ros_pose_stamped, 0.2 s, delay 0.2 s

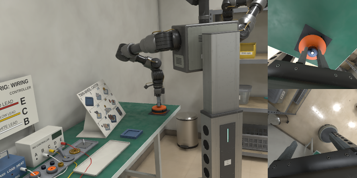R 423 -448 444, 0 0 -100, -99 -16 0, 110. L 315 209 63, 0 0 -100, 88 -47 0, 31. Base. Camera -1406 919 631, 93 -29 -23, -31 -95 -8
right_pose: {position: {x: 0.4230, y: -0.4478, z: 0.4437}, orientation: {x: -0.763, y: 0.647, z: 0.001, w: 0.001}}
right_gripper: {position: 0.1100}
left_pose: {position: {x: 0.3150, y: 0.2086, z: 0.0629}, orientation: {x: 0.858, y: 0.513, z: -0.001, w: 0.001}}
left_gripper: {position: 0.0307}
base: {forward: 0.0000, left: 0.0000, turn_left: 0.000}

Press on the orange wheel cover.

right_pose: {position: {x: 0.4240, y: -0.4477, z: 0.4433}, orientation: {x: -0.762, y: 0.647, z: 0.001, w: 0.001}}
left_pose: {position: {x: 0.3143, y: 0.2096, z: 0.0648}, orientation: {x: 0.858, y: 0.513, z: -0.001, w: 0.001}}
left_gripper: {position: 0.0457}
